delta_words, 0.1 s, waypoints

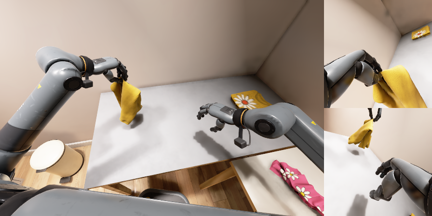R 191 442 278, -12 98 16, -58 -20 79, 52, tips 17 12 123, 27 81 125, 6 81 124, -16 82 121. L -172 330 422, 22 94 27, -58 34 -74, 0, tips 17 -42 121, 24 -58 124, 6 -59 124, -13 -55 121. Base. Camera 1407, 0 78 63, 100 0 0

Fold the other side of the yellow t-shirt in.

R right 0 tipaway 0 open 1t500500500i500500500m500500501r500500500 L left 5 ccw 2 close 1t502492497i499506498m500502499r500500501 B500500500
